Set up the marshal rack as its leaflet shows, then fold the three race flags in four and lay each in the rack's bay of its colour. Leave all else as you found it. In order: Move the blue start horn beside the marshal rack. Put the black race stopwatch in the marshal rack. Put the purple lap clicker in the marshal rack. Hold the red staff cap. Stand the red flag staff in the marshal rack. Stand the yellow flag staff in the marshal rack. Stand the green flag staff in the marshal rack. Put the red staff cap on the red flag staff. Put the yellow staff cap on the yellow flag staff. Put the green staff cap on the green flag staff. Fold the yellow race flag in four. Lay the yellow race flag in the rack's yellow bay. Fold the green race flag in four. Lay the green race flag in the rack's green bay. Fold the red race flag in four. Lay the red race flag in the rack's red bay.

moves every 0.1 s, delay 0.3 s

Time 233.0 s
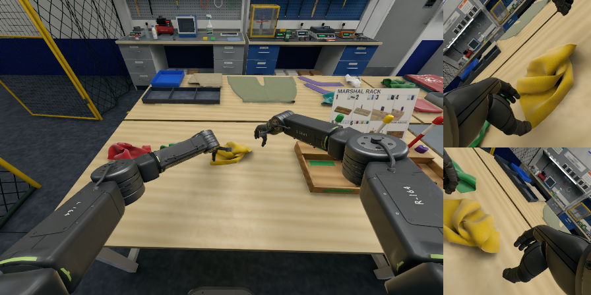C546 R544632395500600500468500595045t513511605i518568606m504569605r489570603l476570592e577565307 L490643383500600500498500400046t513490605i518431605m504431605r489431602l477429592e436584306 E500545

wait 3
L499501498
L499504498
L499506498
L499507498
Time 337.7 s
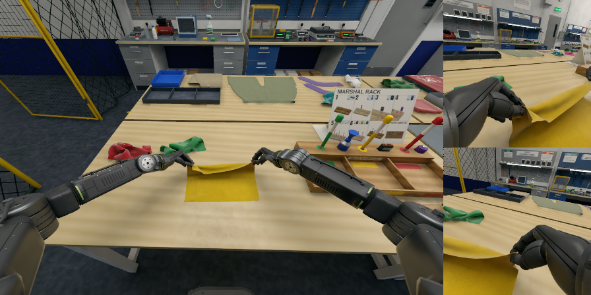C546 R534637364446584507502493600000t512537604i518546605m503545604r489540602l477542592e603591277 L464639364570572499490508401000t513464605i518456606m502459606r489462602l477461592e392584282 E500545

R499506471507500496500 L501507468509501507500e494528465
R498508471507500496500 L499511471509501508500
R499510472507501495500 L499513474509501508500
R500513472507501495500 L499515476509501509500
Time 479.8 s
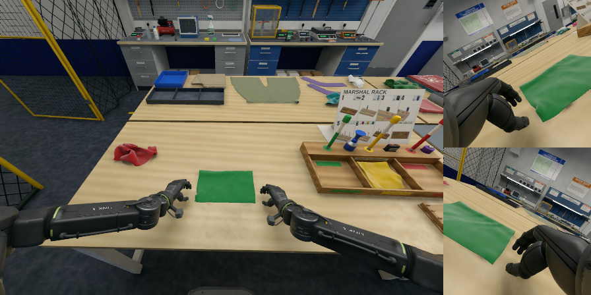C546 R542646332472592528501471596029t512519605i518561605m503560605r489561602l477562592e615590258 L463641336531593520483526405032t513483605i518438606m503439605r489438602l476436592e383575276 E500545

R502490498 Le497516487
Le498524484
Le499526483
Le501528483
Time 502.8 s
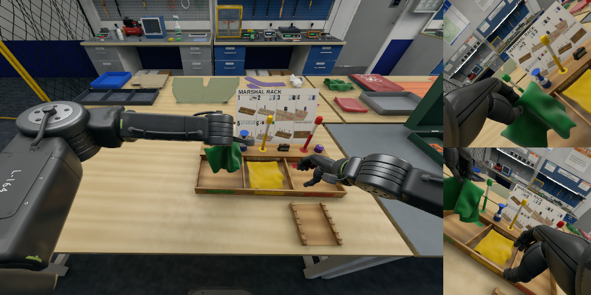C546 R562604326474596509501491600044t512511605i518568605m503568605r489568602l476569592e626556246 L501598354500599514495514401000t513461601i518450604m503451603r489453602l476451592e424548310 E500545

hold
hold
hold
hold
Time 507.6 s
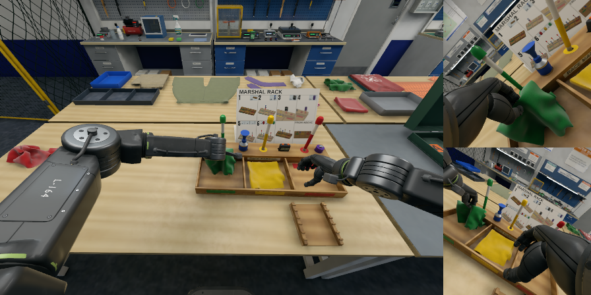C546 R562604326474596509501491600044t512511605i518568605m503568605r489568602l476569592e627556245 L498630367501599512496512401000t513461601i518450604m503451603r489453602l476451592e430563311 E500545

L500521479496500500500
L500516484497500500500
L500510490
hold
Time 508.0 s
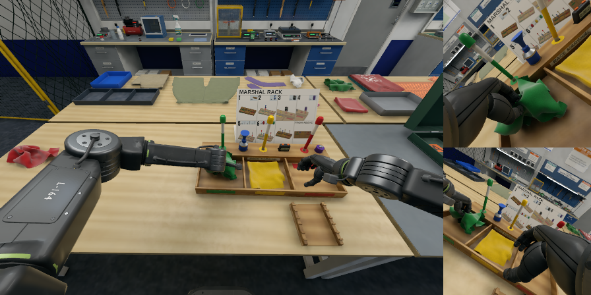C546 R562604326474596509501491600044t512511605i518568605m503568605r489568602l476569592e627556245 L498638360500600507496507400000t513461601i518450604m503451603r489453602l476451592e429566310 E500545

hold
hold
hold
L498495502
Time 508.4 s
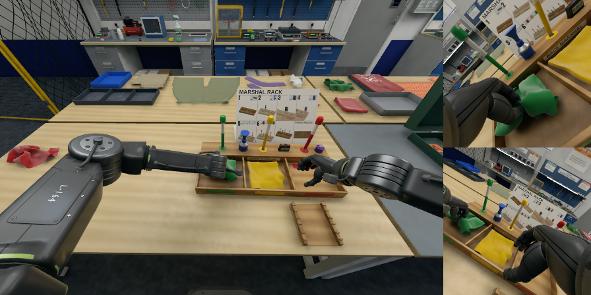C546 R562604326474596509501491600044t512511605i518568605m503568605r489568602l476569592e627556245 L498640357500600505496505400000t513461601i518450604m503451603r489453602l476451592e429568310 E500545

L498490505
L499483509
L500478510
L501474510
L501471508e501480503
L500468504499500500500e498479502
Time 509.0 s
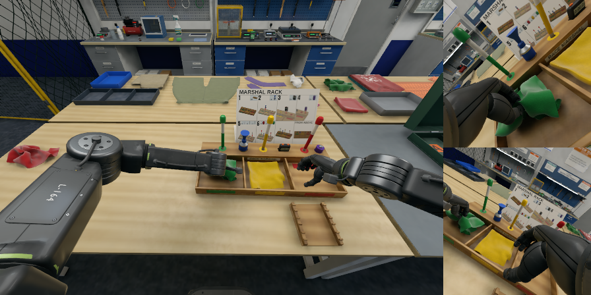C546 R562604326474596509501491600044t512511605i518568605m503568605r489568602l476569592e627556245 L498637359500600505496505400000t513461601i518450604m503451603r489453602l476451592e429566311 E500545

L499466500e498478502
L497465497
L497464495499500500500
L498463495
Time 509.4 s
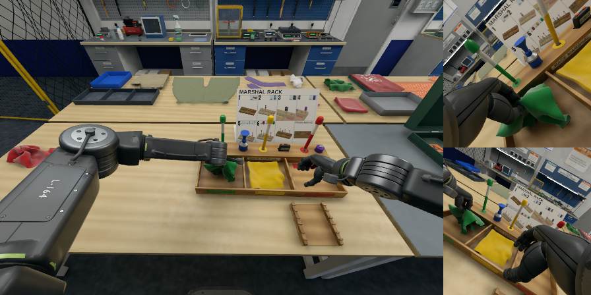C546 R562604326474596509501491600044t512511605i518568605m503568605r489568602l476569592e627556245 L498627362500600504496504400000t513461601i518450604m503451603r489453602l476451592e429559311 E500545

L499462494498500500500
L499461491e495472498
L499460486498500500500e497462497
L499461479498500500500e499453495
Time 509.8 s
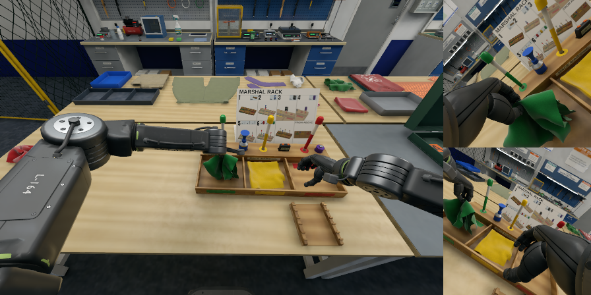C546 R562604326474596509501491600044t512511605i518568605m503568605r489568602l476569592e627556245 L498617361500600504496504400000t513461601i518450604m503451603r489453602l476451592e426553311 E500545

L500463475497500501500e500456494
L500470475e501461493
L500477479e503469494
L500486486498500500500e503477495
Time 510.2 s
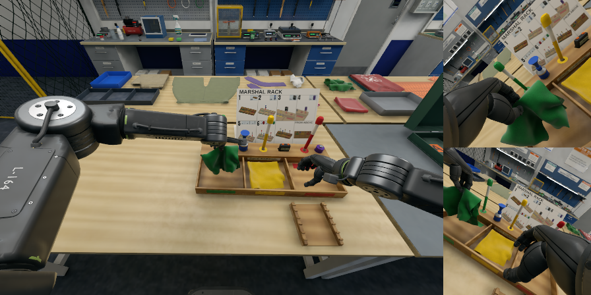C546 R562604326474596509501491600044t512511605i518568605m503568605r489568602l476569592e627556245 L498605356501600502496502400000t513461601i518450604m503451603r489453602l476451592e425540310 E500545

hold
hold
hold
hold
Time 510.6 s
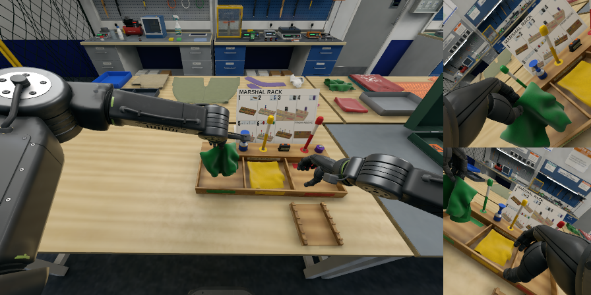C546 R562604326474596509501491600044t512511605i518568605m503568605r489568602l476569592e627556246 L498598350500600500496500400000t513461601i518450604m503451603r489453602l476451592e426532308 E500545

hold
hold
hold
hold
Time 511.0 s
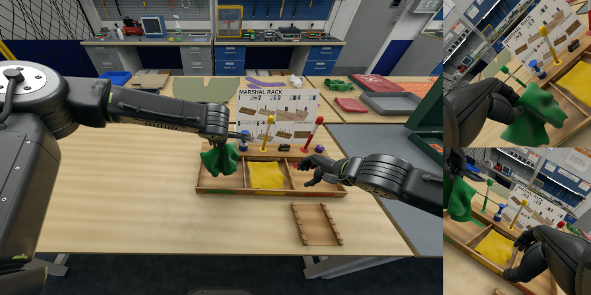C546 R562604326474596509501491600044t512511605i518568605m503568605r489568602l476569592e627556245 L499598350500600499496499400000t513461601i518450604m503451603r489453602l476451592e426532308 E500545

hold
hold
hold
hold
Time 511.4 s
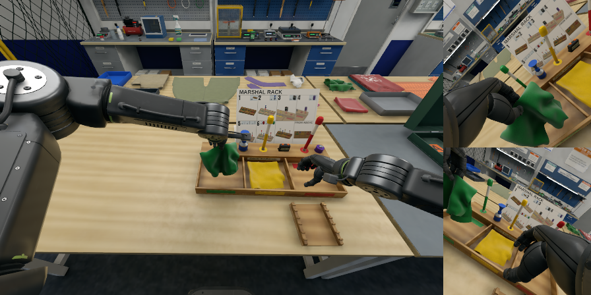C546 R562604326474596509501491600044t512511605i518568605m503568605r489568602l476569592e627556245 L499598350500600499496499400000t513461601i518450604m503451603r489453602l476451592e426532308 E500545

hold
R494497504499500503500 L498499499500503500500
R488494509499500507500 L498498498500507500500
R480490515498499513500 L497498497500513500500
R475488519497499517500 L496497497501517500500
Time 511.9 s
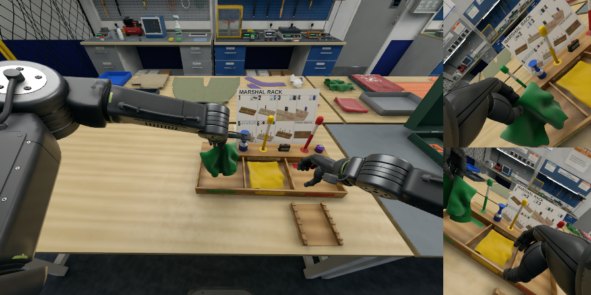C546 R562604326474596509501491600044t512511605i518568605m503568605r489568602l476569592e627556246 L499598350500600499496499400000t513461601i518450604m503451603r489453602l476451592e426532308 E500545

R473488520496499520500 L496497496501520500500
R473488520496499521500 L496497496500521499500
R472489520497499521500 L497497496500521499500
R470490520497499521500 L497497496500521499500
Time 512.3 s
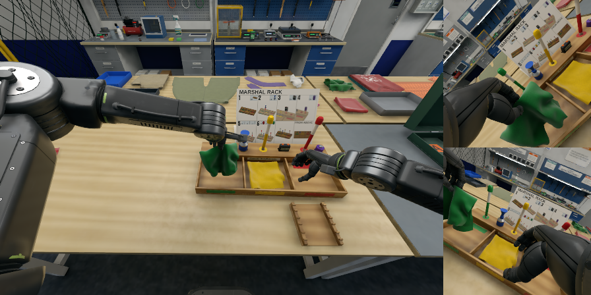C546 R556602331461592506502494600044t512511605i518568605m503568605r489568602l476569592e625560251 L498597350500600500482499402000t513461601i518450604m503451603r489453602l476451592e422532307 E500545

R469491519498499521500 L497497497500521500500e487500495
R469491518498498522500 L496497497500521500500
R471492516499498522500 L497497497500521500500
R472492515500498522500 L497498496500520499500
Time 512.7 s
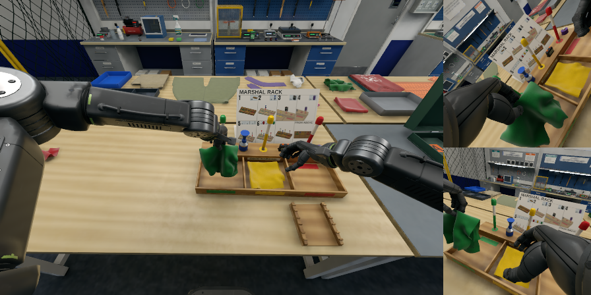C546 R547598337441581501501499600044t512511605i518568605m503568605r489568602l476569592e623565258 L497596348500600500460500408000t513461601i518450604m503451603r489453602l476451592e416533305 E500545

R472493515500499521500 L498498497500517499500
R473494514500499521500 L498498498500513499500
R476496512500499518500 L498498498500508500500
R481497508500499514500
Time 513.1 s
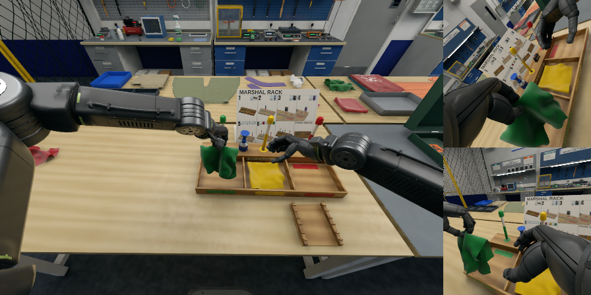C546 R537595343424565498498501600044t512511605i518568605m503568605r489568602l476569592e620571264 L497596348500600500440500420000t513461601i518450604m503451603r489453602l476451592e413534303 E500545

R488498504
R494499501500500504500
L500499499
R499499499
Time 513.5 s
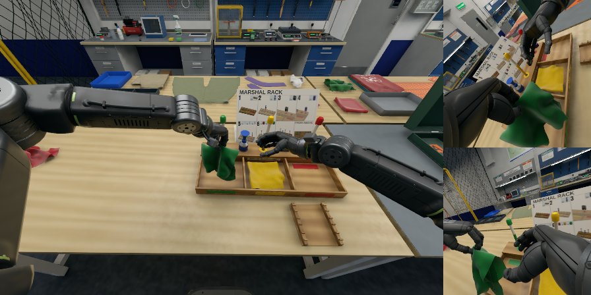C546 R530594347413548497497501600044t512511605i518568605m503568605r489568602l476569592e617576267 L496596347500600500433500426000t513461601i518450604m503451603r489453602l476451592e412534303 E500545

hold
hold
hold
hold
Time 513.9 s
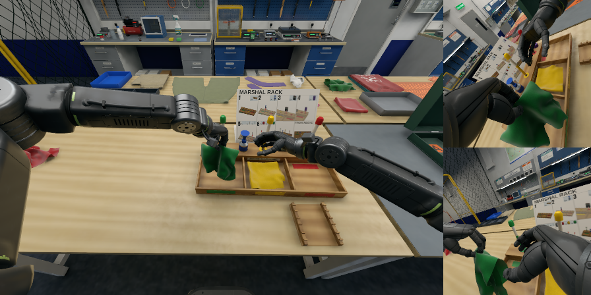C546 R529594347412547497497500600044t512511605i518568605m503568605r489568602l476569592e617576268 L497596347500600500433500426000t513461601i518450604m503451603r489453602l476451592e412534303 E500545

hold
hold
hold
hold
hold
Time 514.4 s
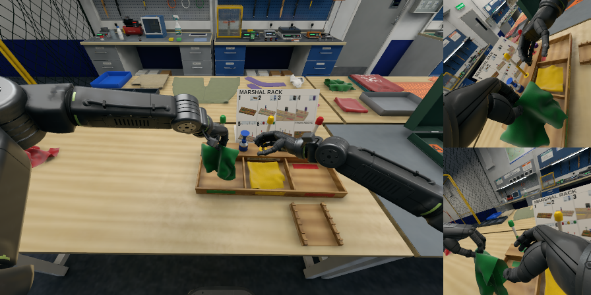C546 R529594347412547497497501600044t512511605i518568605m503568605r489568602l476569592e617576268 L497596347500600500433500426000t513461601i518450604m503451603r489453602l476451592e412534303 E500545

R498499499
hold
hold
hold
hold
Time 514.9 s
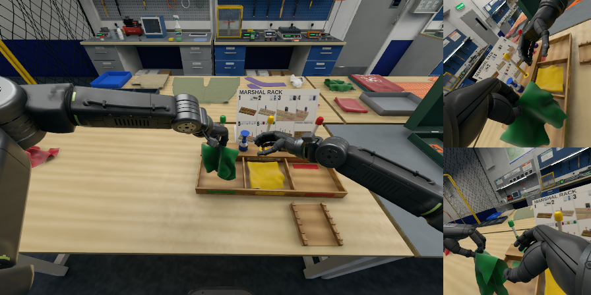C546 R529594347412547497497501600044t512511605i518568605m503568605r489568602l476569592e617576268 L497596347500600500433500426000t513461601i518450604m503451603r489453602l476451592e412534303 E500545

R494502500t501498500i500502500m500502500r500503500l500503500
R488505501t501492500i500508500m500508500r500508500l501505500
R481509503t500491500i500509500m500509500r500509500l501506499
R476511504t500493500
R475511503501500500500l500503499
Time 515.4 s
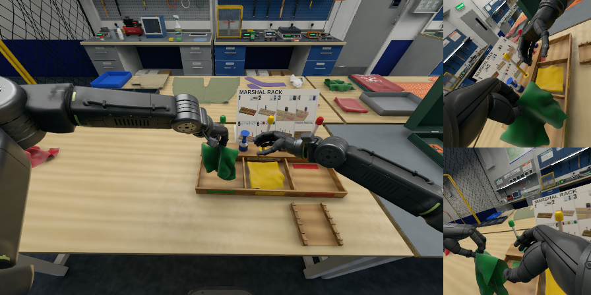C546 R528594347412547497497501600049t513509605i518570605m503570605r489571602l476573592e616577269 L497596347500600500433500426000t513461601i518450604m503451603r489453602l476451592e412534303 E500545

R475511501
R476511499
R476511498
R478510498e487513510
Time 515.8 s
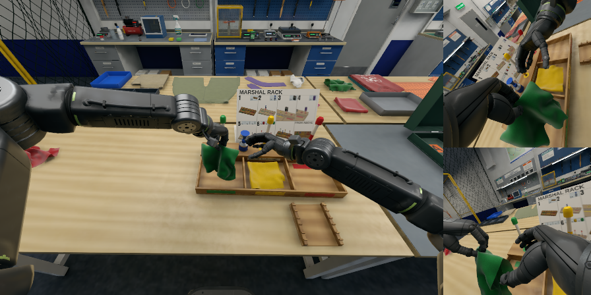C546 R520598349412547497497500600062t513502605i518577605m503577605r489577602l477576591e612582273 L497596347500600500433499426000t513461601i518450604m503451603r489453602l476451592e412534303 E500545

R479509498
R481508498
R483507498
R486505499
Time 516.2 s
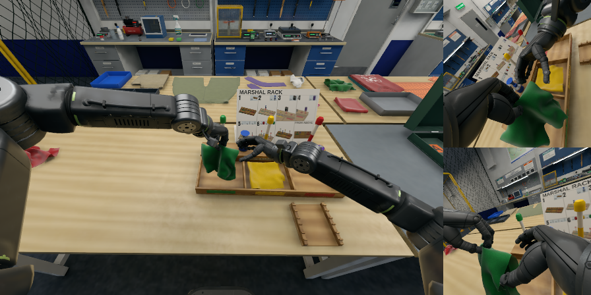C546 R513601349412547497497500600062t513502605i518577605m503577605r489577602l477578591e608586275 L497596347500600500433500426000t513461601i518450604m503451603r489453602l476451592e412534303 E500545

R490504499
R493502499
R497501499
hold
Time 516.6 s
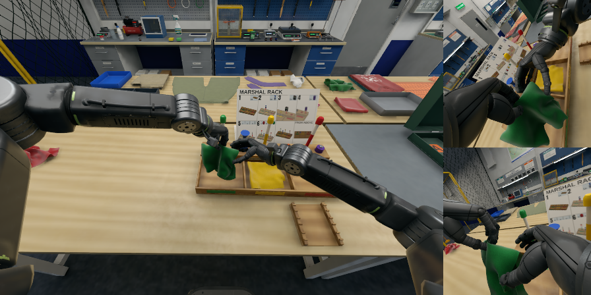C546 R509603348412547497497500600062t513502605i518577605m503577605r489577602l477578591e605589277 L497595347500600500433500426000t513461601i518450604m503451603r489453602l476451592e412534303 E500545

hold
hold
hold
hold
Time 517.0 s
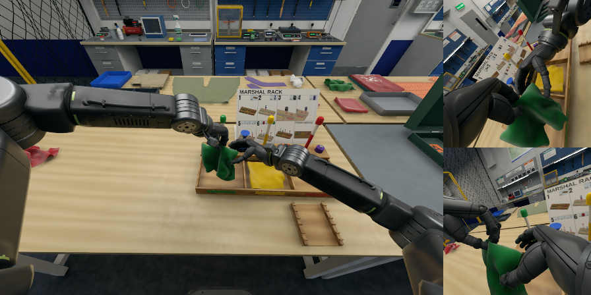C546 R508604349412547497497500600062t513502605i518577605m503577605r489577602l477578591e604590277 L497595347500600500433500426000t513461601i518450604m503451603r489453602l476451592e412534303 E500545

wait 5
Rt500502500i499497500m500497500r500497500l500498501
Rm500499500r500494500l500494501
Rt500507500i500495500m500498500r500494500
Rt500500499i500499500r500499500l500499500
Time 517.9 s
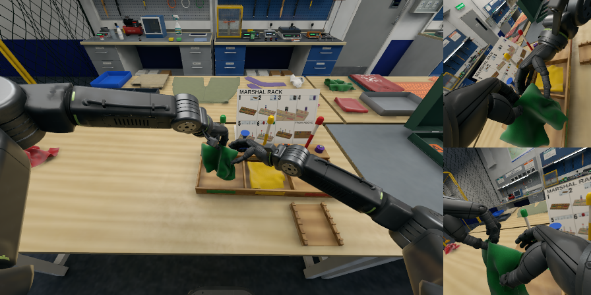C546 R508604349412547497497500600062t513502605i518576605m503576605r489577602l477578591e604590277 L497595347500600500433500426000t513461601i518450604m503451603r489453602l476451592e412534303 E500545

Rt500504500i500497500m500498500r500496500l500497500
R500498498t500501500i500497500m500498500r500499500l500499500
Ri500498500m500499500r500496500l500497500
R500498498t500506500i500496500m500498500r500497500l500498500
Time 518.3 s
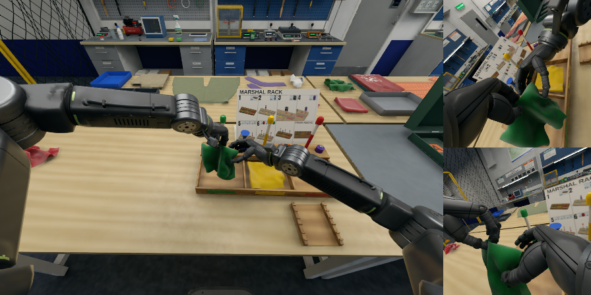C546 R508604349412547497497500600056t513505604i518573605m503574605r489572602l477573592e604590277 L497595347500600500433500426000t513461601i518450604m503451603r489453602l476451592e412534303 E500545

Rt499500500i500499500m500499500r500499500l500501500
Rt500505500i500497500m500498500r500497500l500497500
Rt500502500i500498500m500498500r500498500l500498500
Rt500504500i500497500m500495500
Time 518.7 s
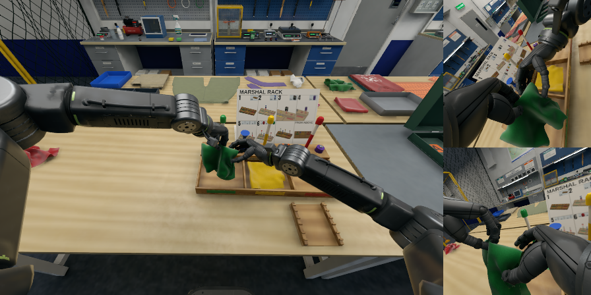C546 R508603348412547497497500600048t513509605i517569605m503572605r489568602l477570592e604590277 L497595347500600500433500426000t513461601i518450604m503451603r489453602l476451592e412534303 E500545

Rm500495500
Rt500501500i500499500m500499500r500499500l500499500
Rt500505500i500497500m500499500r500496500l500496500
Rt501510499i500494500m500499500
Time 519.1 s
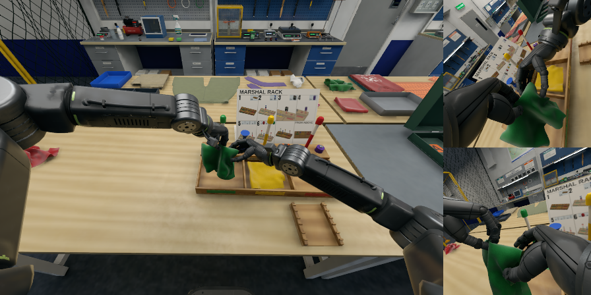C546 R508603348412547497497500600042t513512605i517566605m503568605r490566602l477568592e604590277 L497595347500600500433500426000t513461601i518450604m503451603r489453602l476451592e412534303 E500545

Rt501513498i500493499m500497499l500497500
R499498498t501511498i500493499m500496499r500497500l500497500
Rt500508498i500494499m500495499r500496500l500496500
Rt500505499m500495500r500495500l500495500
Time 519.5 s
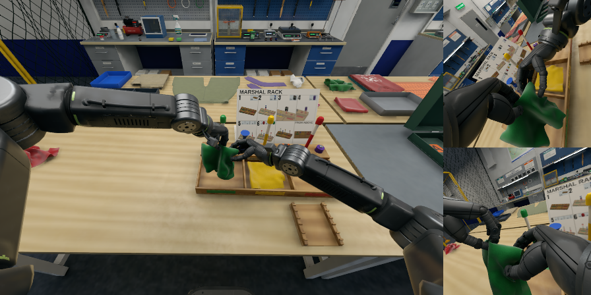C546 R508603348412547497497500600031t513521604i517561605m503567605r490562602l477564592e604590277 L497595347500600500433500426000t513461601i518450604m503451603r489453602l476451592e412534303 E500545

R500498498t500504499i500497500r500496500
Rt500503500i500497500m500497500r500497500l500497500
Rt500503500i500497500m500497500r500497500l500497500
Rt500503500i500497500m500497500r500497500l500497500
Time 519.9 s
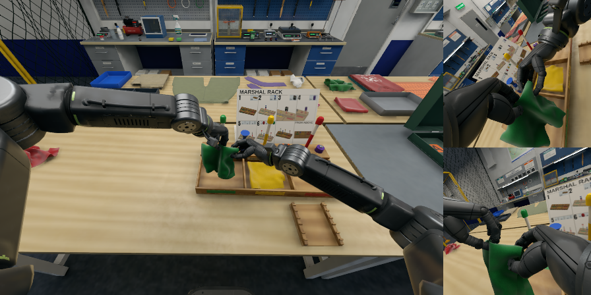C546 R508603348412547497497500600017t514529602i517555604m503561604r490558602l477559592e604590277 L497595347500600500433500426000t513461601i518450604m503451603r489453602l476451592e412534303 E500545

Rt500503500i500497500m500497500r500497500l500497500
Rt500503499i500497500m500497500r500497500l500497500
Rt500503499i500497499m500497500r500497500l500497500
R500498499t500503499i500497499m500497500r500497500l500497500
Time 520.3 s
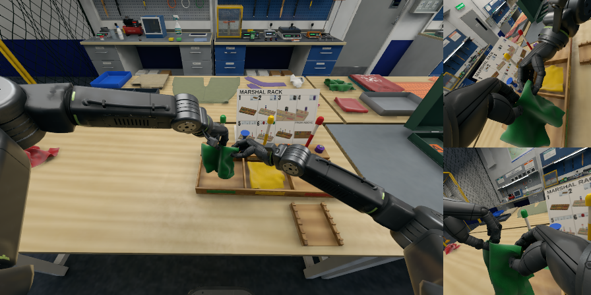C546 R508603348412547497497500600010t514532602i517552604m503558604r490554602l477556592e604590277 L497595347500600500433500426000t513461601i518450604m503451603r489453602l476451592e412534303 E500545

hold
Rt500502500
Rt500502500i500498500m500499500r500499500l500499500
Rr500499500l500499500
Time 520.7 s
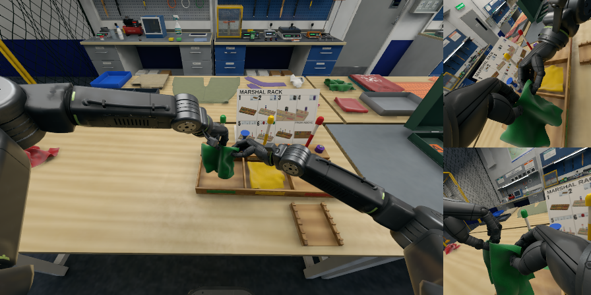C546 R508603348412547497497500600004t514535601i517549603m503554604r490551602l477552592e605589277 L497595347500600500433500426000t513461601i518450604m503451603r489453602l476451592e412534303 E500545

Rt500503500m500499500r500498500l500498500
Rt500503499i500497500m500498500
Rr500498500
Rt500504499i500496499m500498500l500498500
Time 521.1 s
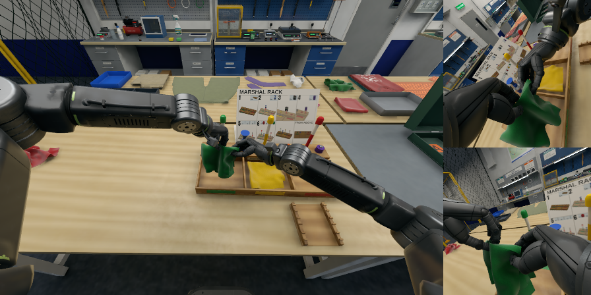C546 R508602348412547497497500600003t514535602i517549604m503553604r490549602l477551592e605589277 L497595347500600500433500426000t513461601i518450604m503451603r489453602l476451592e412534303 E500545

Ri500496499r500498500
hold
Rt500505499i500495499m500498500l500499500
Rt500505498r500499500l500499500
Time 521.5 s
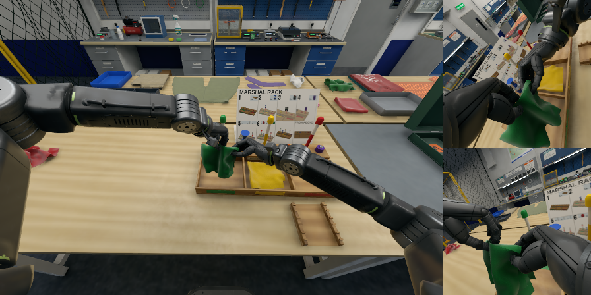C546 R508602348412547497497500600001t514536602i518548605m503551604r490547602l476549592e605589277 L497595347500600500433500426000t513461601i518450604m503451603r489453602l476451592e412534303 E500545

Rr500499500l500498500
Rt500506498i499494498m500498499r500498500
hold
hold
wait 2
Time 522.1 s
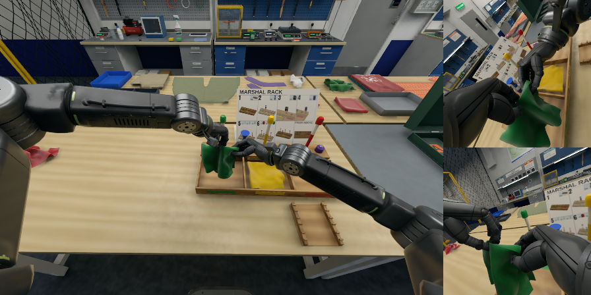C546 R508602348412547497497500600001t513536603i517548605m503550604r490545602l476546592e605589277 L497595347500600500433500426000t513461601i518450604m503451603r489453602l476451592e412534303 E500545

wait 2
R500498498500500498500 L499499499500498500500
R500496498500500496500 L499499499500496500500
R500494498500499492500 L499499499501493500500
R501493498501499490500 L500499499501490500500e505495501
R501493498501499488500 L500499499501488500500
R501492499501499488500i500493498 L500499498500488499500
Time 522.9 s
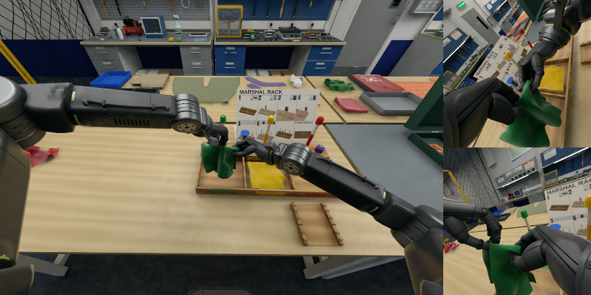C546 R509602348414550497497500600001t513536603i517548605m503550604r490544602l476546592e605589278 L496595347500600500436500423000t513461601i518450604m503451603r489453602l476451592e412534303 E500545

R500492498500499487500 L499499498500488500500
R500492498500499487500m500498500 L498499498500488500500
R500491498500499487500t501507498l500499500 L499499499500487500500
R501491498501499488500r500499500 L500499499500487500500
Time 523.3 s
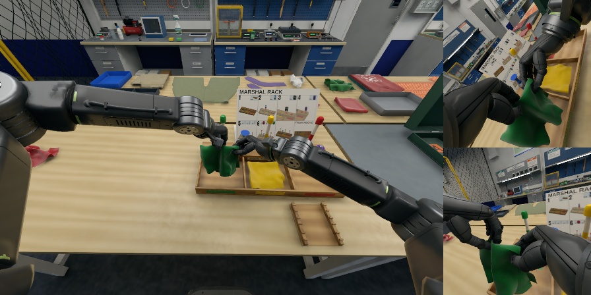C546 R509600348421561497495500600001t513536603i518548605m503550604r490544602l476546592e604585281 L497595347500600500446500416000t513461601i518450604m503451603r489453602l476451592e414532303 E500545

R501492498501499490500m500498499 L500499499500487500500
R501494498501499492500t500508497i499493497m500497499l501499500 L500499499500488500500
R500496498500499495500r500499500 L500499499501488500500
L500499499501488500500
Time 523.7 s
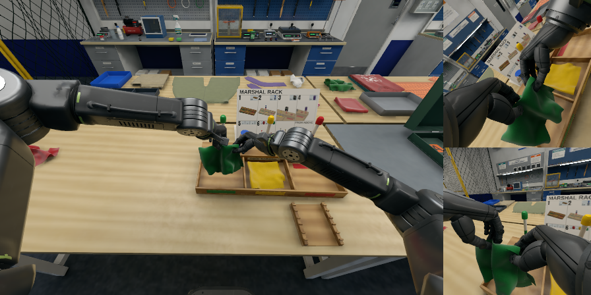C546 R510598347430571496495500600000t513536603i518548606m503549605r490544602l476546592e603582284 L497595347500600500459500409000t513461601i518450604m503451603r489453602l476451592e416532304 E500545

L500500499500489500500e510497503
Ri500492498 L499500499500492500500
L499500499500495500500
hold
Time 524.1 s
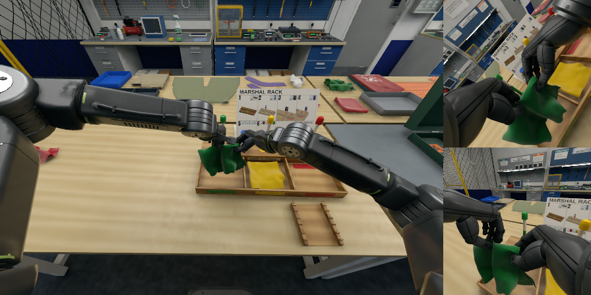C546 R510597347433574495494500600000t513536603i517548605m503549605r490543602l477545592e603581285 L497595348500600500471500404000t513461601i518450604m503451603r489453602l476451592e418531305 E500545

Rl500499500
Rt501509497r500499500
hold
L500499499
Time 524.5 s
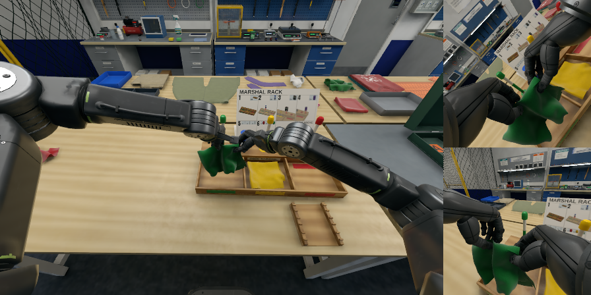C546 R510597347433574495494500600000t513535603i518547606m503549605r490543602l477544592e603581285 L496595348500600500475500403000t513461601i518450604m503451603r489453602l476451592e419531305 E500545

Ri499492497m500497499
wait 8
R500504495500501500500 L500502494500501501500
R501508489500502501500 L501506489500502502500
R501515482500504502500 L501512483500504503500
R502519477500505503500 L502516479500506503500
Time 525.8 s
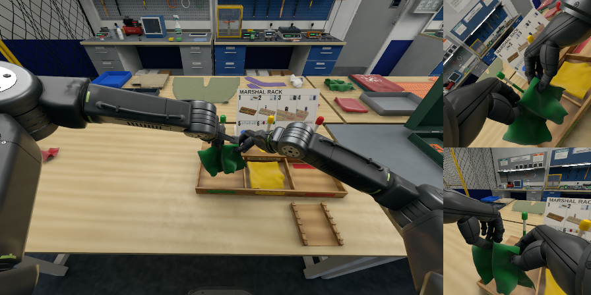C546 R510597347433574495494500600000t513536604i517548606m503548605r490542602l477544592e603581285 L497595348500600500475500403000t513461601i518450604m503451603r489453602l476451592e419531305 E500545

R501522475500506503500 L501520477500507503500
R501524475501506504500 L501523478500507503500
R500527477501506504500e505516480 L501525480500507504500e505509505
R500529479500506504500 L502527483500506504500e508511506
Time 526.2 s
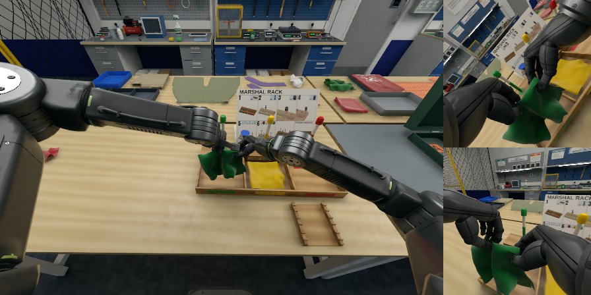C546 R511602342431573498498500600000t513536604i517548606m503548605r490542602l477544592e605585280 L497599343497600500471499404000t513461601i518450604m503451603r489453602l476451592e419532305 E500545

R500530480500506504500 L502529483500506504500e508512506
R499531481500506503500 L501531484500506504500e507514506
R498532482500506503500 L500532486501506504500
R498531485501506503500 L500531491501506503500
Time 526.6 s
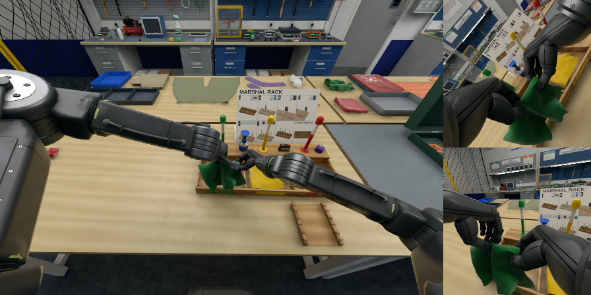C546 R511610336428569504505500600000t513536604i517548606m503548605r490542602l477544592e607590273 L498607337493600501464498407000t513461601i518450604m503451603r489453602l476451592e421536307 E500545

R499529491501505503500 L500527497501505502500
R499525498501504502500 L500522504
R500520509500503502500 L500518514500502501500
R500517520 L499516524
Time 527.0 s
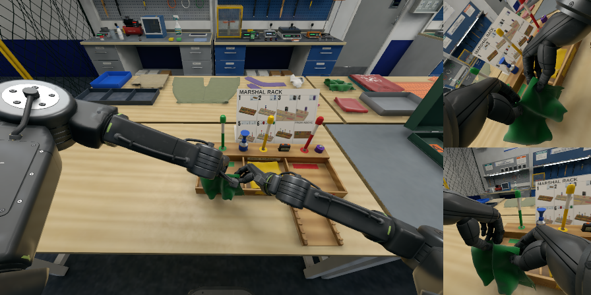C546 R511620331426567509511500599000t513536604i517548606m503548605r490542602l477544592e606597266 L498617333489599502458497409000t513461601i518450604m503451603r489453602l476451592e423541309 E500545

R501513529500501500500 L499514531e508508503
R501511533 L500513534e508507503
R501510533 L501512532e509506503
R501511531 L501511530
